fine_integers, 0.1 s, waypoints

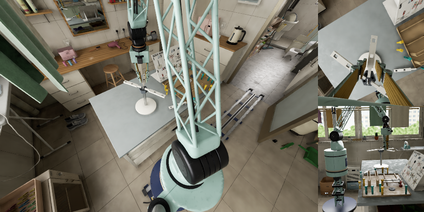R 662 -175 1098, 0 0 -100, -60 -80 0, 37. Base. Camera 40 163 1643, 48 -38 -79, -62 -78 0
66204,-17460,109766,-29784,9887,-64,3682,0,0,0

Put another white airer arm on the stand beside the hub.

65854,-20918,111732,-29874,9750,34,3284,7,-69,-2
